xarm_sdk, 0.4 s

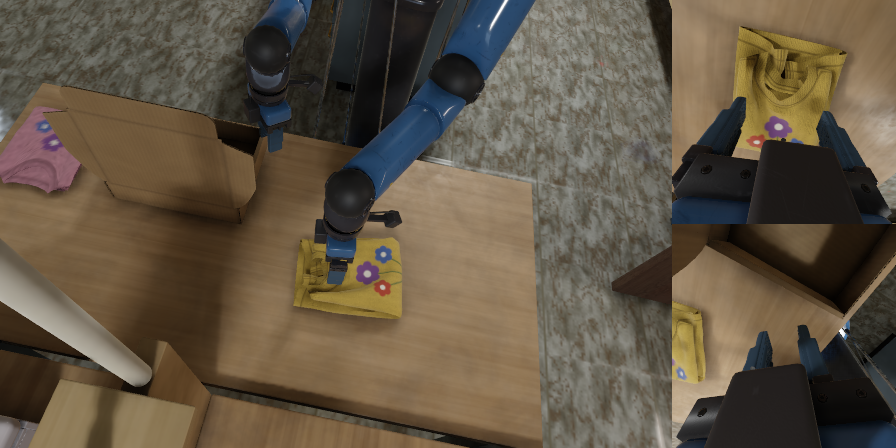R 361 -157 153, 0 0 -100, -69 -73 0, 33. L 541 52 98, 0 0 -100, -96 -29 0, 86. Base. Camera 929 99 901, -49 -8 -87, -32 94 10
right.set_servo_cartesian([361.1, -156.6, 152.9, -179.9, -0.2, -43.4])
right.set_gripper_position(297)
left.set_servo_cartesian([541.4, 52.2, 97.6, -179.8, 0.1, -73.4])
left.set_gripper_position(777)
base.move(0.0, 0.0, 0.0)

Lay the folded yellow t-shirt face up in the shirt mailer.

right.set_servo_cartesian([361.3, -143.5, 152.2, -179.9, -0.2, -40.4])
left.set_servo_cartesian([537.2, 64.3, 97.0, -180.0, 0.0, -69.1])
left.set_gripper_position(750)
base.move(-0.1, 0.0, 0.0)
